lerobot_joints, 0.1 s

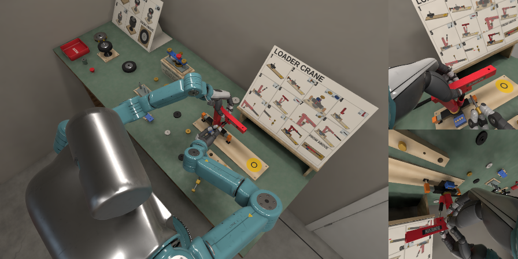R joints 80 14 -102 112 4 -72 -37, 510 50 180, 100 -2 -1, 1 72 -69, 5, tips 15 37 125, 24 56 126, 6 57 126. L joints 58 20 -38 95 40 -82 51, 581 76 201, -3 -40 -92, -100 1 2, 15, tips 15 -31 124, 25 -61 125, 6 -61 126. Torso joints 350. Base. Camera 78 -275 1043, 35 39 -85, 74 -68 0
{"right_j1.pos": 80.0, "right_j2.pos": 13.7, "right_j3.pos": -101.7, "right_j4.pos": 111.9, "right_j5.pos": 4.0, "right_j6.pos": -72.0, "right_j7.pos": -36.6, "right_grip.pos": 5, "right_thumb_x.pos": 15.1, "right_thumb_y.pos": 36.6, "right_thumb_z.pos": 124.9, "right_index_x.pos": 24.0, "right_index_y.pos": 55.9, "right_index_z.pos": 125.7, "right_middle_x.pos": 5.7, "right_middle_y.pos": 56.8, "right_middle_z.pos": 125.7, "left_j1.pos": 57.6, "left_j2.pos": 20.2, "left_j3.pos": -37.7, "left_j4.pos": 95.0, "left_j5.pos": 39.9, "left_j6.pos": -82.5, "left_j7.pos": 50.7, "left_grip.pos": 15, "left_thumb_x.pos": 15.3, "left_thumb_y.pos": -31.4, "left_thumb_z.pos": 124.1, "left_index_x.pos": 24.5, "left_index_y.pos": -61.1, "left_index_z.pos": 125.1, "left_middle_x.pos": 6.4, "left_middle_y.pos": -61.2, "left_middle_z.pos": 125.5, "t1.pos": 350.1, "forward.pos": 0.0, "left.pos": 0.0, "turn_left.pos": 0.0}

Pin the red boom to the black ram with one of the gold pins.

{"right_j1.pos": 79.8, "right_j2.pos": 14.5, "right_j3.pos": -102.0, "right_j4.pos": 111.4, "right_j5.pos": 2.6, "right_j6.pos": -69.9, "right_j7.pos": -36.5, "right_grip.pos": 0, "right_thumb_x.pos": 15.0, "right_thumb_y.pos": 42.5, "right_thumb_z.pos": 122.9, "right_index_x.pos": 23.5, "right_index_y.pos": 54.2, "right_index_z.pos": 124.8, "right_middle_x.pos": 6.2, "right_middle_y.pos": 52.9, "right_middle_z.pos": 123.9, "left_j1.pos": 57.6, "left_j2.pos": 20.2, "left_j3.pos": -37.7, "left_j4.pos": 95.0, "left_j5.pos": 39.9, "left_j6.pos": -82.4, "left_j7.pos": 50.7, "left_grip.pos": 0, "left_thumb_x.pos": 16.3, "left_thumb_y.pos": -43.4, "left_thumb_z.pos": 120.1, "left_index_x.pos": 23.5, "left_index_y.pos": -55.1, "left_index_z.pos": 123.2, "left_middle_x.pos": 5.8, "left_middle_y.pos": -54.8, "left_middle_z.pos": 123.0, "t1.pos": 350.1, "forward.pos": 0.0, "left.pos": 0.2, "turn_left.pos": 0.0}
